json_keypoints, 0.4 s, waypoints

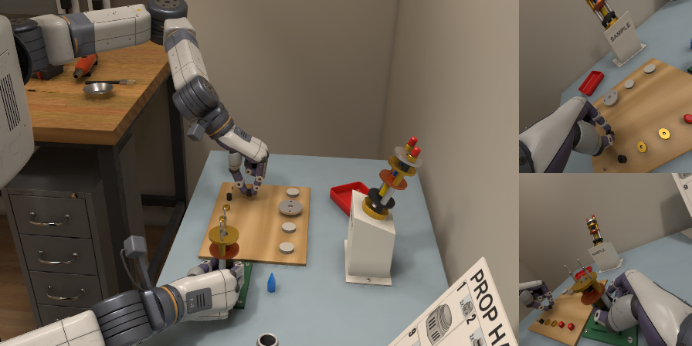R 539 -107 864, 5 93 -36, 99 -1 12, 7, tips 22 31 124, 17 63 125, 6 43 72, -10 40 64, -21 39 58. L 549 162 858, 2 0 -100, -100 0 -2, 0, tips 15 -36 125, 16 -56 126, 6 -45 62, -10 -43 56, -22 -42 51. Base. Camera 677 -840 1475, -9 86 -50, 99 11 1
{"right": {"points": [532.7, -218.5, 906.9, 525.5, -106.5, 862.5, 552.6, -106.7, 865.8], "thumb": [22.1, 30.9, 123.7], "index": [16.9, 63.0, 125.0], "middle": [5.8, 43.4, 72.1], "ring": [-10.1, 40.0, 64.5], "little": [-21.1, 38.9, 58.2]}, "left": {"points": [546.6, 162.0, 978.4, 539.3, 162.1, 858.2, 559.4, 162.1, 858.7], "thumb": [14.8, -35.5, 124.5], "index": [15.9, -55.9, 126.3], "middle": [6.3, -45.3, 62.5], "ring": [-10.0, -42.9, 56.1], "little": [-22.1, -42.1, 51.0]}, "base": [0.0, 0.0, 0.000]}

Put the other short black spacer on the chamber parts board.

{"right": {"points": [533.4, -217.6, 895.6, 524.5, -106.3, 849.5, 552.6, -106.4, 852.4], "thumb": [14.8, 29.6, 123.9], "index": [15.0, 63.4, 125.1], "middle": [6.2, 43.4, 71.9], "ring": [-10.3, 40.2, 64.3], "little": [-21.0, 39.3, 57.6]}, "left": {"points": [548.9, 161.3, 968.9, 541.2, 161.4, 848.7, 561.4, 161.4, 849.2], "thumb": [15.8, -46.5, 120.6], "index": [18.0, -43.5, 122.1], "middle": [6.2, -45.3, 62.3], "ring": [-10.2, -42.8, 56.0], "little": [-21.8, -42.1, 50.9]}, "base": [-0.1, 0.0, 0.000]}
